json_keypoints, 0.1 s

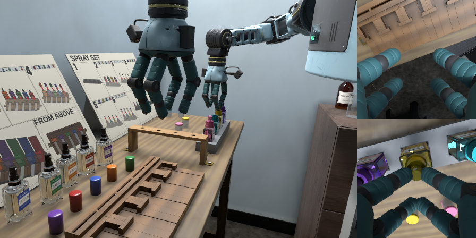R 334 -303 108, 0 0 -100, 42 91 0, 6, tips 19 -11 130, 19 12 131, -19 6 130, -19 -5 130. L 421 195 207, 0 0 -100, -57 -82 0, 32, tips 19 24 131, 19 -24 131, -19 -24 131, -19 24 131. Base. Camera 349 613 301, 11 -96 -27, -99 -13 4
{"right": {"points": [333.9, -303.4, 228.1, 328.5, -315.2, 108.1, 339.6, -291.3, 108.1], "thumb": [18.7, -11.0, 130.2], "index": [18.6, 11.5, 131.1], "middle": [-18.6, 5.7, 129.7], "ring": [-18.6, -5.3, 129.6]}, "left": {"points": [420.8, 195.4, 326.6, 405.9, 174.0, 206.6, 435.9, 216.8, 206.6], "thumb": [18.6, 24.4, 131.2], "index": [18.6, -24.1, 130.9], "middle": [-18.6, -23.8, 130.9], "ring": [-18.6, 24.1, 131.0]}, "base": [0.0, 0.0, 0.000]}

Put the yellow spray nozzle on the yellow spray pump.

{"right": {"points": [333.5, -302.5, 226.5, 329.3, -311.4, 106.5, 337.8, -293.2, 106.5], "thumb": [18.7, -0.7, 126.1], "index": [18.6, -4.2, 124.4], "middle": [-18.6, -6.5, 123.6], "ring": [-18.6, 6.7, 123.6]}, "left": {"points": [420.7, 195.6, 326.4, 405.9, 174.2, 206.4, 435.8, 216.9, 206.4], "thumb": [18.7, 24.3, 131.2], "index": [18.6, -23.9, 130.9], "middle": [-18.6, -23.4, 131.4], "ring": [-18.6, 23.6, 131.2]}, "base": [-0.1, 0.0, 0.000]}
